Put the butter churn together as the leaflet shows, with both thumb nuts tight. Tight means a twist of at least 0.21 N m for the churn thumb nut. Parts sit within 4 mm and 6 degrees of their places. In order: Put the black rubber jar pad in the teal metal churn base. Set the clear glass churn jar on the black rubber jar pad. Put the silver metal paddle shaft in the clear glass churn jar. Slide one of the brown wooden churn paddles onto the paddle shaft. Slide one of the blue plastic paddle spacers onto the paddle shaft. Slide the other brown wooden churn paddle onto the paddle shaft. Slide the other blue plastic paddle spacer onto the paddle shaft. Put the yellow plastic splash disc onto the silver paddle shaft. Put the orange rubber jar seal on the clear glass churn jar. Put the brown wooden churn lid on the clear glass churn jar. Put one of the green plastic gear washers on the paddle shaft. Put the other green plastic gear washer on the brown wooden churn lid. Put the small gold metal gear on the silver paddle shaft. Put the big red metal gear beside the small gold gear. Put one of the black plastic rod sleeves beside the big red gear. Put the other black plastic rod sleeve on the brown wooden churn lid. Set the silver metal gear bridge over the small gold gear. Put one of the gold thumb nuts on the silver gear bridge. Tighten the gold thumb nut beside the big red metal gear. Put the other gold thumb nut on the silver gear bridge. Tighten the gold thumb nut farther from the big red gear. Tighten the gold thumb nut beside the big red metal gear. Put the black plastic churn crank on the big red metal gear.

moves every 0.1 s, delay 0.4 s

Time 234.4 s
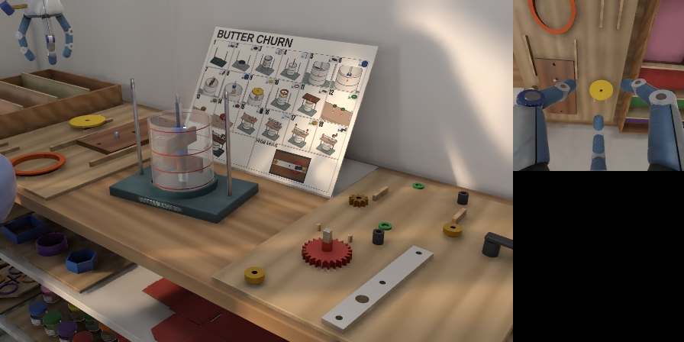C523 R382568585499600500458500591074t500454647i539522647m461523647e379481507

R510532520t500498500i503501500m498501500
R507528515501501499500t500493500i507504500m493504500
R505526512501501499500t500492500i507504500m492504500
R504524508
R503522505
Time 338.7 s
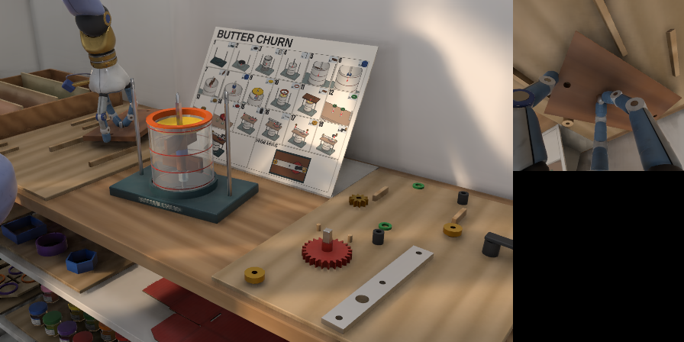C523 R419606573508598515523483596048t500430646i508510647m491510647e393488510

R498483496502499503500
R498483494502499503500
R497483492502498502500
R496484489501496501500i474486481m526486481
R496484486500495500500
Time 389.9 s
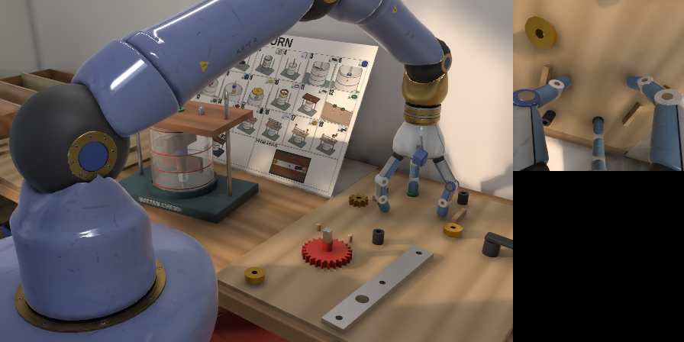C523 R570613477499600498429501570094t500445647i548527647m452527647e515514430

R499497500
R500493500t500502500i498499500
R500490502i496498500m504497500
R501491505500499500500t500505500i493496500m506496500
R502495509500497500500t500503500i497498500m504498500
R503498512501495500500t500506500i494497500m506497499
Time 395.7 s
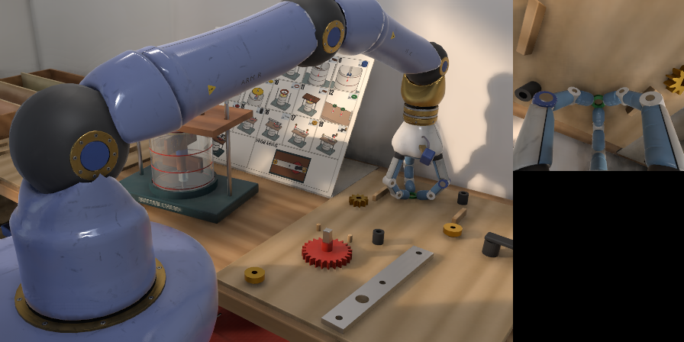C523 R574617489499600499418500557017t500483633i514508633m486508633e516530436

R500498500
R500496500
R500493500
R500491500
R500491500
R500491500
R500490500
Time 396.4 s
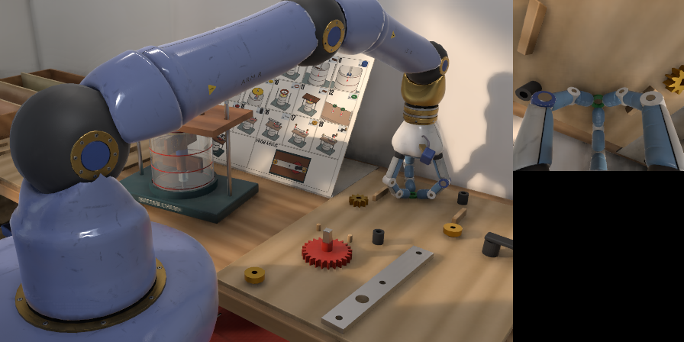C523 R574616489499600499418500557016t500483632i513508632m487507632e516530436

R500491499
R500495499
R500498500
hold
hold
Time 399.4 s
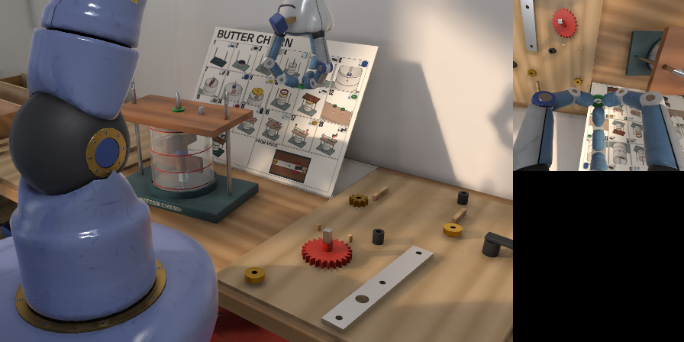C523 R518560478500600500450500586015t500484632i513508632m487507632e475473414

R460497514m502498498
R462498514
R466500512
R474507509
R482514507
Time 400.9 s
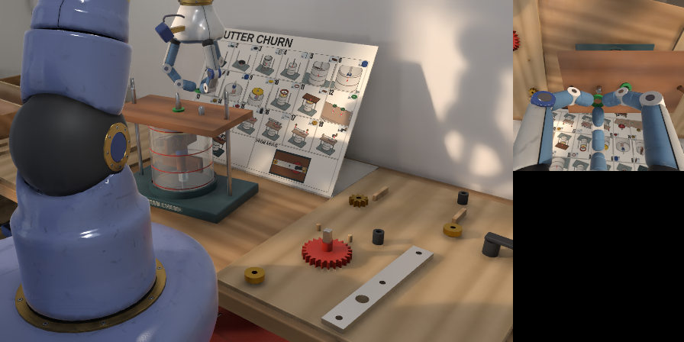C523 R477566493499600500450500586015t500483632i513507632m487507632e465473419

R499506500
R499508500
R499508500
R499508500
R500507500
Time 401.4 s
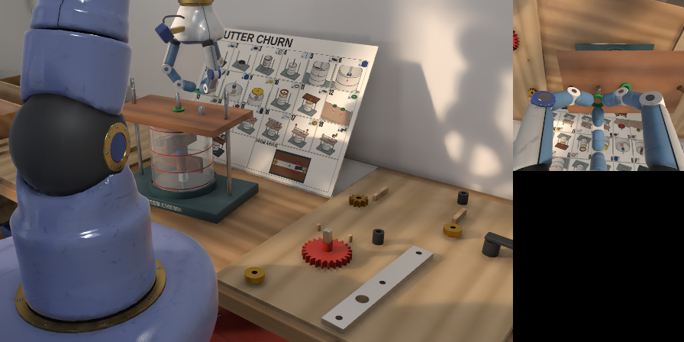C523 R477566493499600500450499586015t500483632i513507632m487507632e465473420

R500506500
R500506500
R500506500
R500505500
R500505500
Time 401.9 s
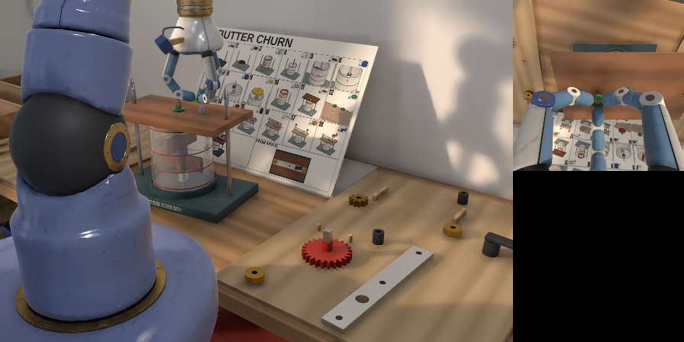C523 R476571494499600500450500586015t500483632i513507632m487507632e465474421

R500506500
R500506500
R500505499
R500503499
hold
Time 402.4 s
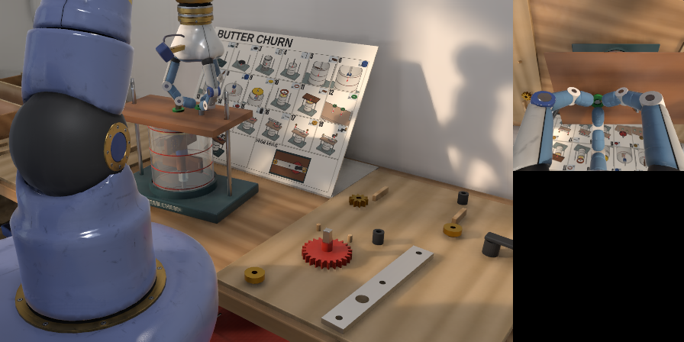C523 R476574494499600500450500586015t500483632i513507632m487507631e465475422

hold
Ri498498498m502500499
Rt500501500i499499499m501500500
hold
hold
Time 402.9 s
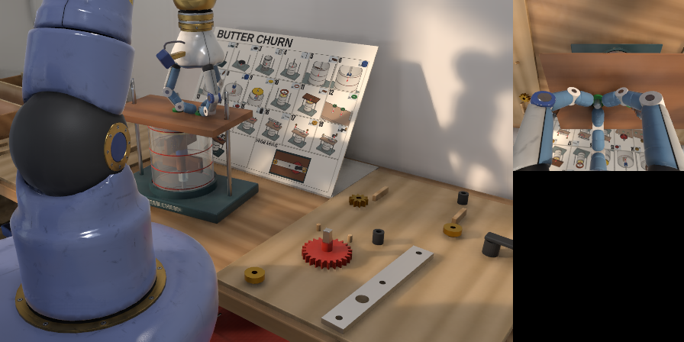C523 R476576494499600500450499586015t500483632i513507632m487507631e466475423

Rt500502500i498499499m502499499
hold
hold
Rt500501499i499499499m501499499
Rt500500499i500499500m500499500
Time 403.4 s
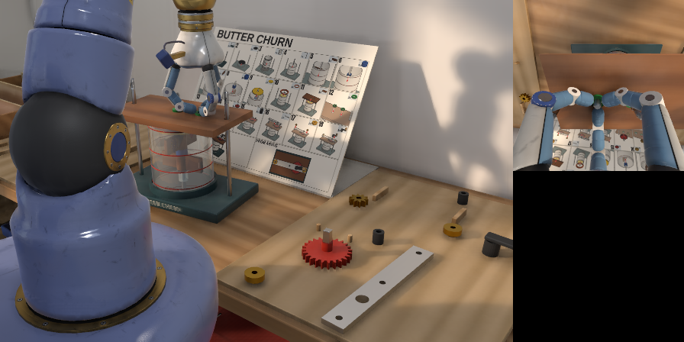C523 R476576494499600500450500586015t500483632i513507631m487507632e466475423

Rt500499500i501500500m499501500
Rt500498500i502501500m498501500
Rt500497500i503502500m497502500
Rt500495500i504503500m496502500
Rt500494500i506504500m495503500
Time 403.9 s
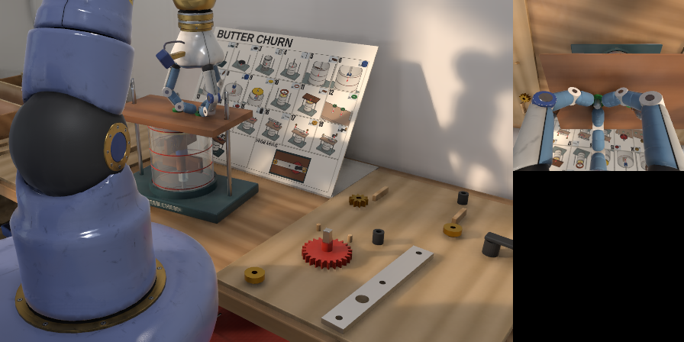C523 R476576494499600500450500586014t500484632i513507632m486507632e466475423

Ri505503501
Rt500498500m497502501
hold
Ri501501500
Rm500501500
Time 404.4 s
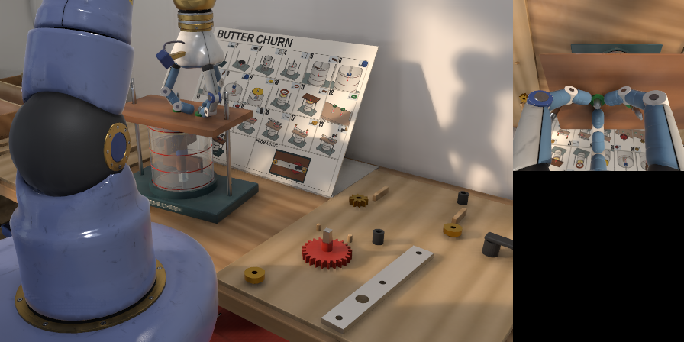C523 R476576494499600500450500586024t500479632i517509631m483509632e466475423

Ri500501500m500501500
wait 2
R500495499
R500490499
R500484500
R500480501
R500475500
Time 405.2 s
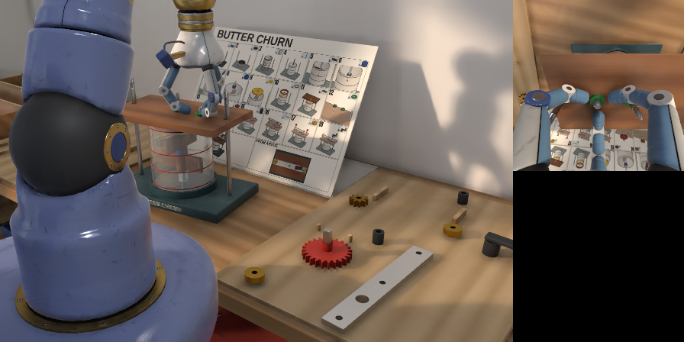C523 R476576494499600500450500586031t500477632i520512632m480512633e466475423

R501472499
R505473497500499500500i501500500
R512478493500497500500t500498500i502501500m498501500
R525488488500494500500
R536498483499491500500t500497500i502501500m497501500
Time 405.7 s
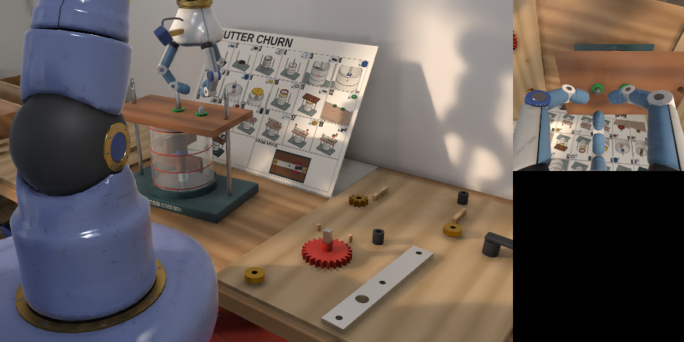C523 R476567493499600500450499586031t500477632i520512632m480512633e465473420

R541503481499490500500
R542504480500490500500t500498500i502501500m498501500
R541505479500490499500
R541506481500490499500t500498500i502501500m498501500
R539509484500490500500i502501500m498501500
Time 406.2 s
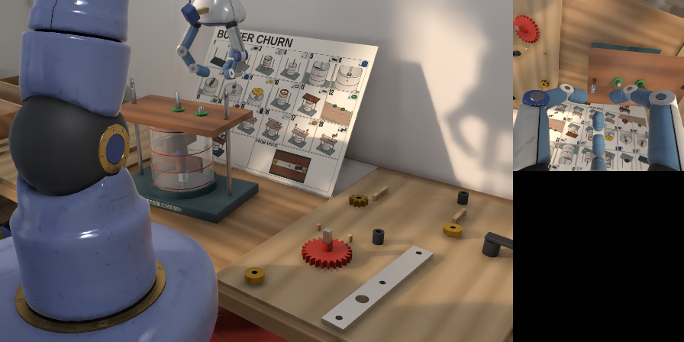C523 R488558487499600500441499580035t500474632i522513632m478513633e466471414

R538513487500490500500t500498500
R536517491500493499500m499501500
R534520495500496499500
R533524499
R532527501e519514518
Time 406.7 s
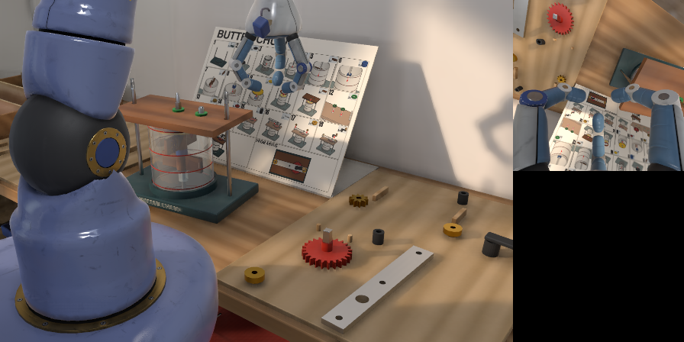C523 R510562477499600500426499568041t500472632i525514632m475514633e472470410

R531531504
R529533507500500499500
R529534508
R528534508
R525533508
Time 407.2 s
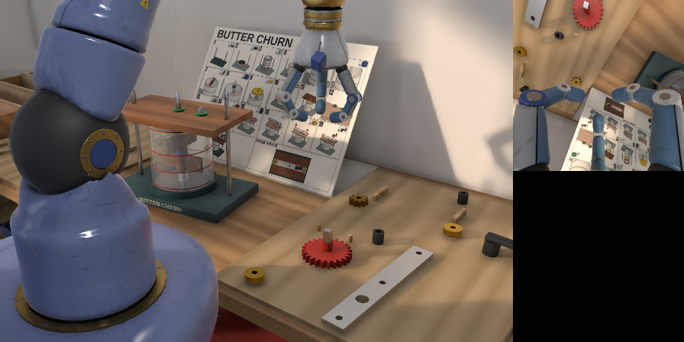C523 R529575475499600500423499563042t500471632i525515632m474515633e483476416

R521531508
R515528507
R510525506
R506522506
R503519505
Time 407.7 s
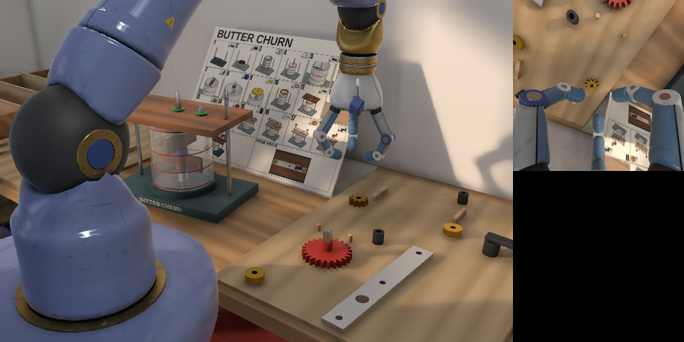C523 R544593479499600499422500563042t500471632i525515632m474515633e496489426

R501514504
R500509502
R500504501
hold
R500500500
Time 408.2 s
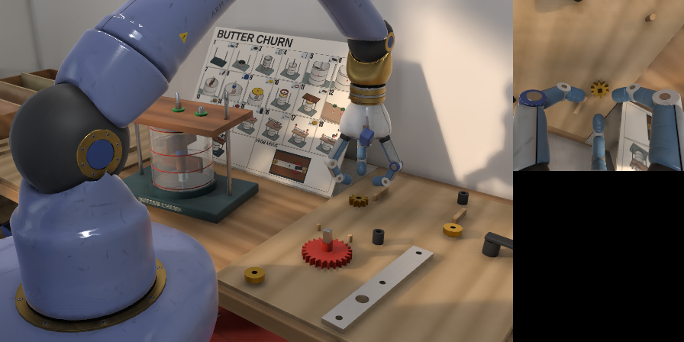C523 R548606482499600499422500563042t500471632i525515632m474515633e502498431

R500500500
R500501500
R499503500
R498507500
R498510501
R498512501
R499512500
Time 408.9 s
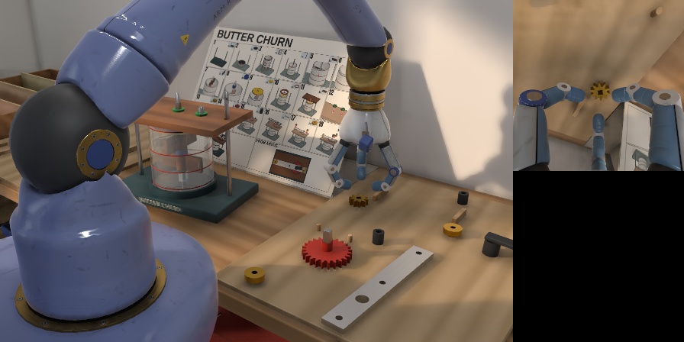C523 R548608482499600500423500563042t500471632i525515632m474515633e502500432

R499512500
R500510500
R500507500
hold
hold
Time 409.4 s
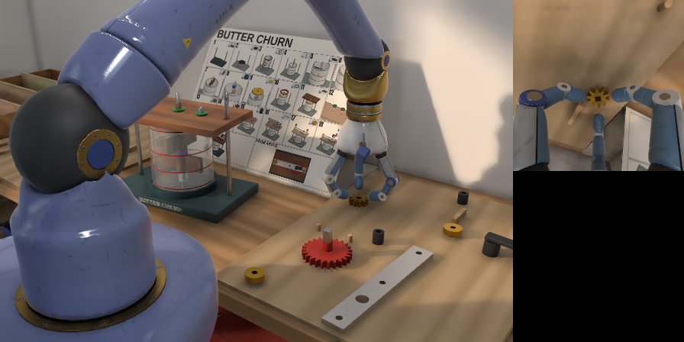C523 R547613483499600500423500563042t500471632i525515632m474515633e503502434

hold
R500500500t500506500i496498500m505497499
hold
Ri496498500m505497500
Rt500503500i496497500m504498500
Ri496497500m504498500
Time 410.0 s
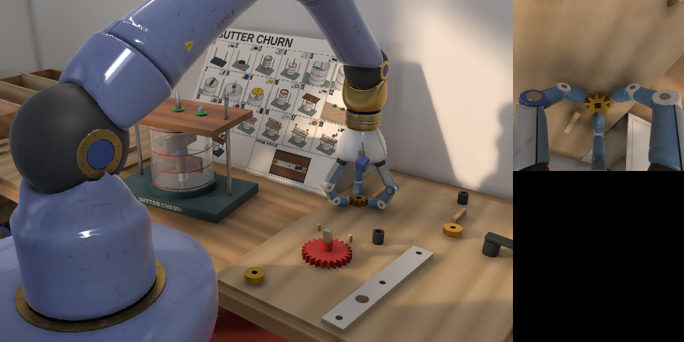C523 R547617483499600500423500563042t500471632i525515632m474515633e504504434

Rt500498500i500499500m501500500
Rt500500499i497499498m503498498
Rt500502498i495497496m505497496
Rt500505498i493497496m507496496
Rt500504498
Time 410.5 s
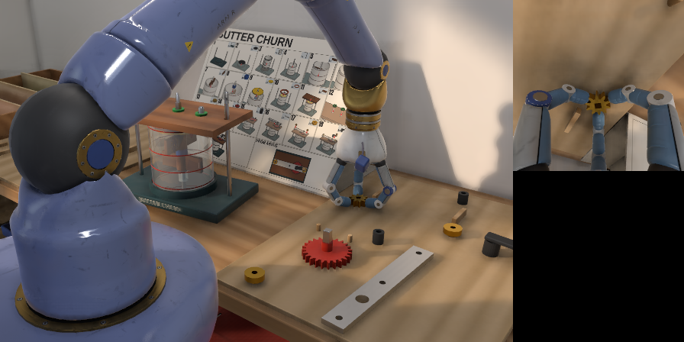C523 R547617483499600500423500563031t500477633i521512633m480512633e504504434

hold
hold
Rm505497497
hold
hold
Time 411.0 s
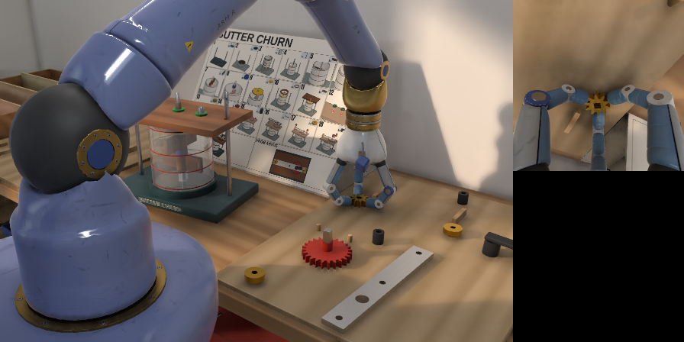C523 R547617483499600500423500563029t500476632i520511632m481510632e504504434

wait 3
R500496500
R499493500
R499491499
R500491499
R500489499
R499487498
R498483497
R497480496i495496498m505497498
R494476496500498501500
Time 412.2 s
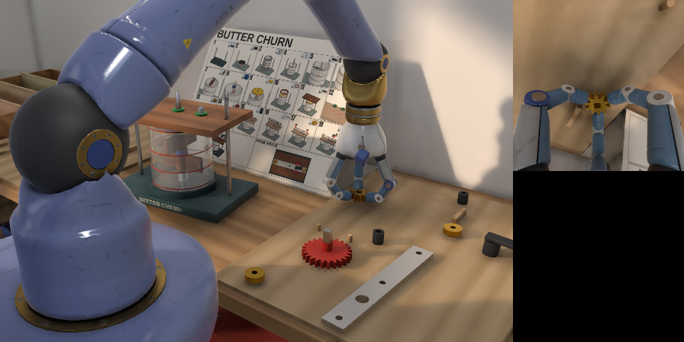C523 R547614483500600500423500563029t500476632i520511632m481510632e503502433

R490473498500495501500
R484470502500490500500
R479469505499486500500
R476467507499485500500
R474466507500484500500
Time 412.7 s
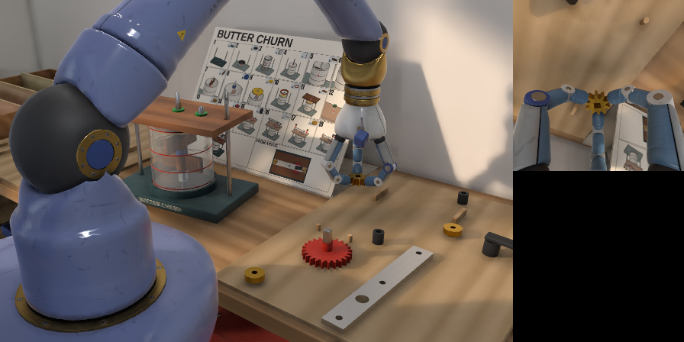C523 R545604481499600500422499562029t500476632i520511632m481510632e500496430

R474465507500483500500
R474466507499483501500
R474467507499484501500
R474467507500484501500
R472468507500484501500
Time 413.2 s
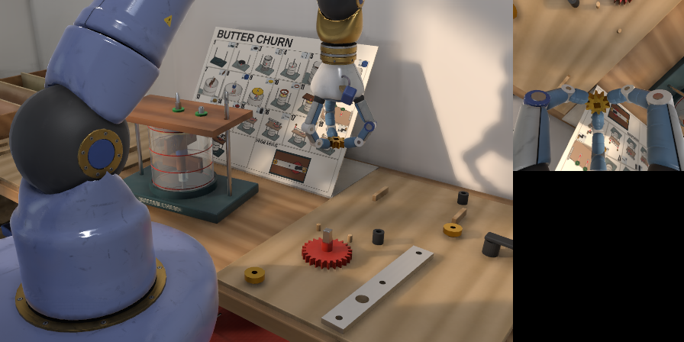C523 R534586484500600500409500541029t500476632i520510632m481510632e492485425

R471471508500484500500
R470476508500484500500t500505497i494497497m504496498
R468480507499485501500e484494498
R465484507499488501500e484494499
R463488508500489500500
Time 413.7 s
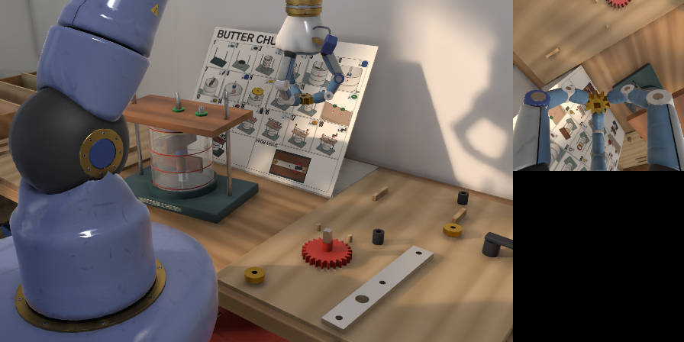C523 R519568489500600500401500511029t500476632i520510632m481510632e484478420

R461493508500490500500
R459497508500490501500
R459499508500490501500
R459499508500490500500
R461500507500490500500
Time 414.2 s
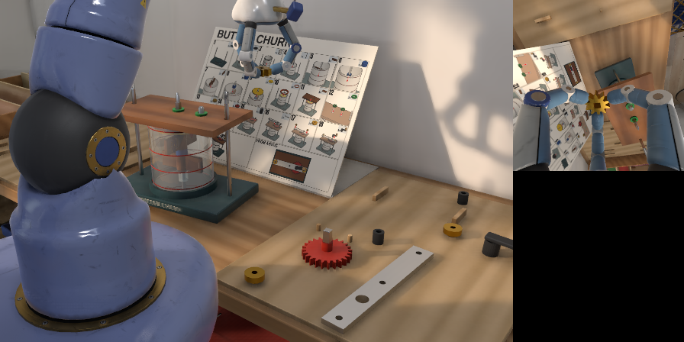C523 R501558493500600499401500485029t500476632i520511632m480510632e476474418

R464501507500491501500
R470505505500494501500
R476509504500497500500
R482512503500498500500
R487513502
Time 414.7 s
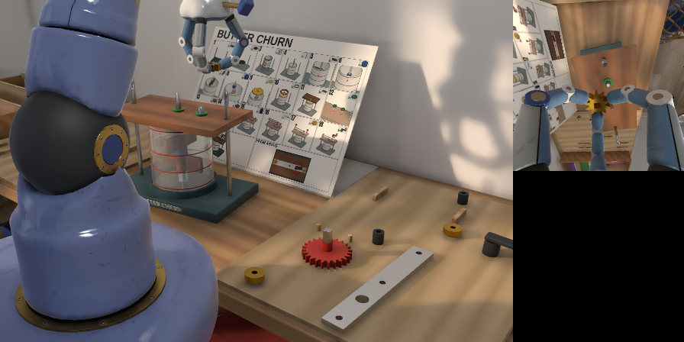C523 R479557498500600499406500467029t500476632i520511632m480510632e470474420

R491511502
R494507501
R497503500
hold
hold
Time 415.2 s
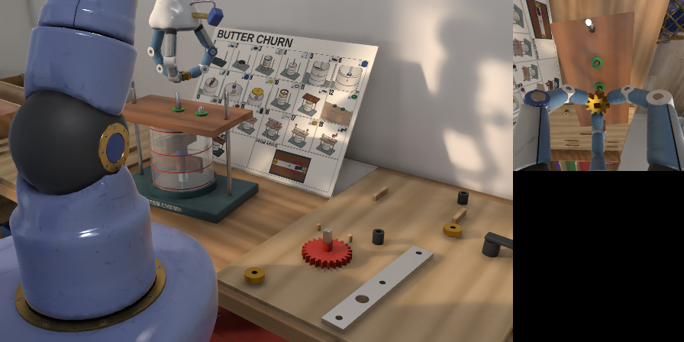C523 R467563501500600499408500460029t500476632i520511632m480509632e467475423

R500503500500501500500
R501506501
R501507501500501500500
R500507501
R500507500
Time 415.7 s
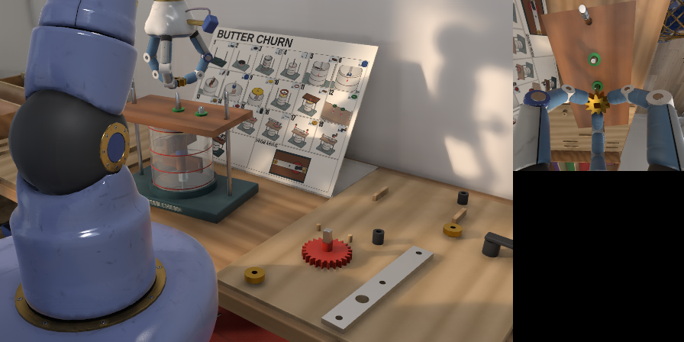C523 R465565501500600499408500461029t500476632i520511632m480509632e467475424

R500507500
R500506500i495496497m505498497
R500506500
R500506500
R500505500
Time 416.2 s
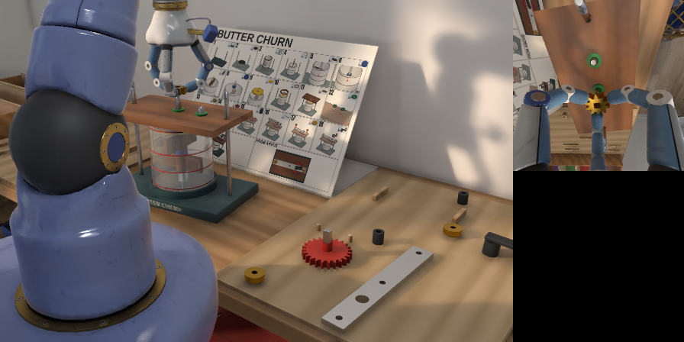C523 R465568502500600499408499462029t500476632i520511632m480509632e467476425

hold
hold
hold
R500501499500501500500
R500503499
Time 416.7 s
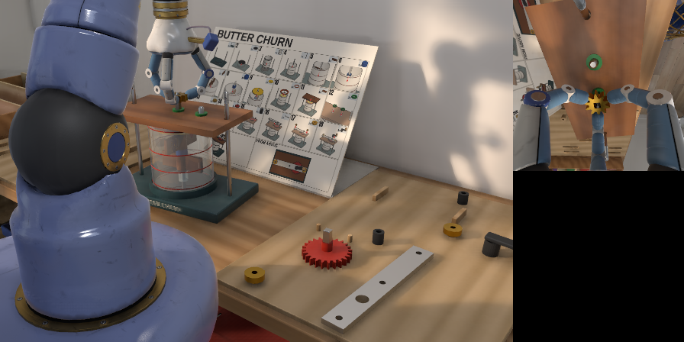C523 R465572502500600499408499462029t500476632i520510632m481510632e468477427

R500504500500501500500
R500504500
R500502500501501500500
hold
Rm504497498
hold
